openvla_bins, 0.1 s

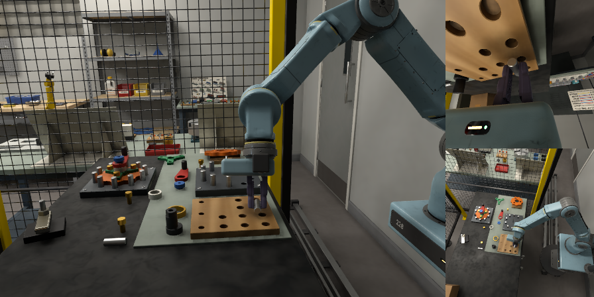R 76 108 648, 0 100 -9, 100 -1 -8, 13. Base. Camera 318, -3 -96 -27

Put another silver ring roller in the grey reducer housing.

128 126 128 130 127 128 2 128 128 128
